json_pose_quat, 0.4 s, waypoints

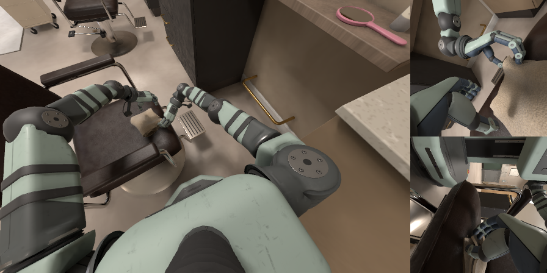R 546 11 6, 17 70 -69, -89 41 21, 23, tips 12 22 104, 17 57 105, 3 57 105, -11 58 102. L 643 47 57, 22 12 -97, -12 99 10, 66, tips 13 0 105, 17 -78 106, 3 -78 105, -11 -79 102. Camera 110 -26 632, 39 -19 -90, -43 -90 0
{"right": {"position": [0.546, 0.011, 0.006], "rotation": [0.269, -0.461, 0.796, 0.285], "gripper": 0.023, "thumb": [0.012, 0.022, 0.104], "index": [0.017, 0.057, 0.105], "middle": [0.003, 0.057, 0.105], "ring": [-0.011, 0.058, 0.102]}, "left": {"position": [0.643, 0.047, 0.057], "rotation": [0.115, -0.053, 0.990, 0.054], "gripper": 0.066, "thumb": [0.013, 0.000, 0.105], "index": [0.017, -0.078, 0.106], "middle": [0.003, -0.078, 0.105], "ring": [-0.011, -0.079, 0.102]}}

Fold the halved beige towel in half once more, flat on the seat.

{"right": {"position": [0.546, 0.011, 0.005], "thumb": [0.014, 0.022, 0.104], "index": [0.018, 0.056, 0.105], "ring": [-0.010, 0.057, 0.102]}, "left": {"position": [0.617, 0.076, 0.066], "rotation": [0.062, -0.048, 0.988, 0.134], "thumb": [0.013, 0.000, 0.104], "middle": [0.003, -0.079, 0.105]}}
